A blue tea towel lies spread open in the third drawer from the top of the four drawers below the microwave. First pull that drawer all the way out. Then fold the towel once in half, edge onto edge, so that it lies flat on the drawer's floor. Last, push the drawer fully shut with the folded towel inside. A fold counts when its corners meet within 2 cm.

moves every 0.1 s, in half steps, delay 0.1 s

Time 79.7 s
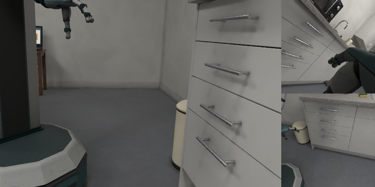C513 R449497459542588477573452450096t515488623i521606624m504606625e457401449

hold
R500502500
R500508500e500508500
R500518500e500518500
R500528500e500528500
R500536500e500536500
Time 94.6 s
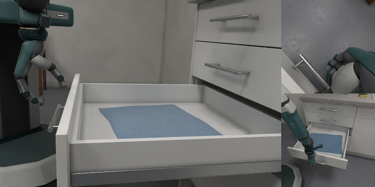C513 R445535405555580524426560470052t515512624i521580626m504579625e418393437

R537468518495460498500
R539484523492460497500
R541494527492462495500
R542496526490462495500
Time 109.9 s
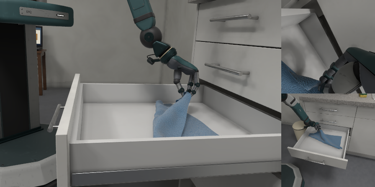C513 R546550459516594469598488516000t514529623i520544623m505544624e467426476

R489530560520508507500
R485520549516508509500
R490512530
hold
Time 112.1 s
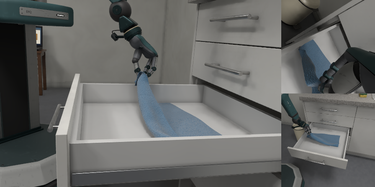C513 R502535462494592462594518529000t514529623i520544623m505544624e452397477

R487498494
hold
hold
hold
R500500500500500500500
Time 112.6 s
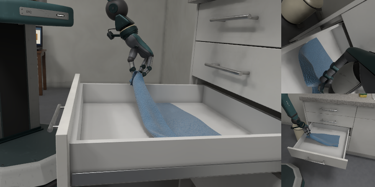C513 R501535462493592462594519529000t514529623i520544623m505544624e451396477

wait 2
R515506516504502499500
R532512533506502500500
R548518541508504499500
R555522541511506500500
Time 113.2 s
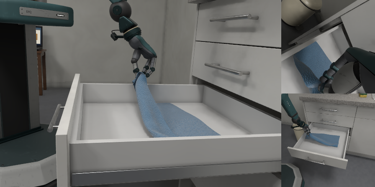C513 R506537467493594465594517529000t514529623i520544623m505544624e454399479

R558528538511506500500
R559532535509506501500
R557538530509506501500
R554544528507506502500
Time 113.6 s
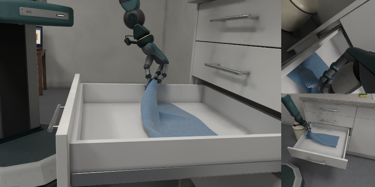C513 R518543474491596472595517525000t514529623i520544623m505544624e460407483

R549552526506504500500
R545556521506504500500
R536554516504504499500
R525546514504504499500
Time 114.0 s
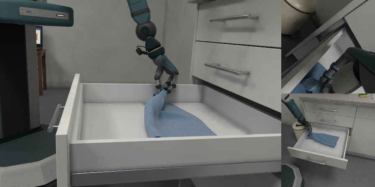C513 R527555478489597476596517523000t514529623i520544623m505544624e466420485

R514526508
hold
hold
hold
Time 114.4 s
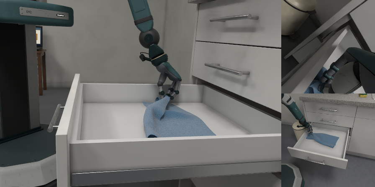C513 R529558479489597477596516522000t514529623i520544623m505544624e468423485

hold
R502498499
R510492494496494501500
R522484485493490503500
R534482478491484504500
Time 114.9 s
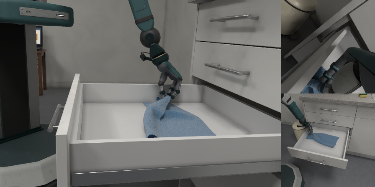C513 R531556478489596475595517525000t514529623i520544623m505544624e467423485

R540484476489482504500
R541496478489480504500
R541506480489480504500
R537514484490482502500
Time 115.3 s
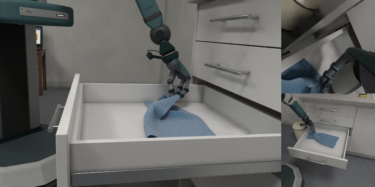C513 R539555473490593466591522536000t515529623i520544623m505544624e468427483

R529514487492486501500
R515508494
R506502498
hold
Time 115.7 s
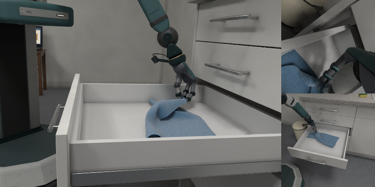C513 R543557471492592462588524541000t515529623i520544623m505544624e469431483

R500500500
hold
R496494500
R481482495501502497500
R465466492501506497500
R450450487502508495500
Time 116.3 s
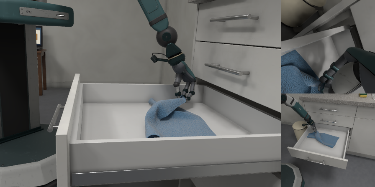C513 R541555470493592462589523540000t515529623i520544623m505544624e468426482

R441444486502510495500
R436444484502510495500
R434448485502510495500
R430454484501510497500
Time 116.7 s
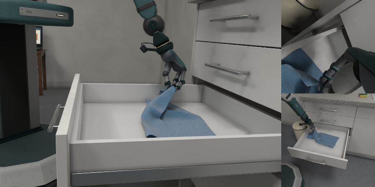C513 R529544468494593464592519534000t515529623i520544623m505544624e462411481

R425460484501508497500
R423468485500508500500
R421474485500508500500
R419484484502510499500
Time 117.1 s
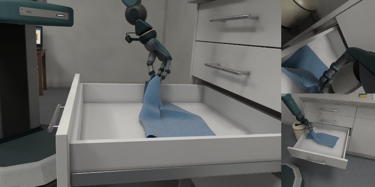C513 R514536466494594465594516529000t515529623i520544623m505544624e454399479

R419498484502512499500
R426520486504514499500
R437538486505516496500
R453544488505516496500
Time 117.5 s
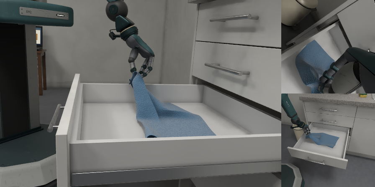C513 R498537463493594468597514521000t514529623i520544623m505544624e452398476

R469536491505514496500
R484520493
R495508498
hold
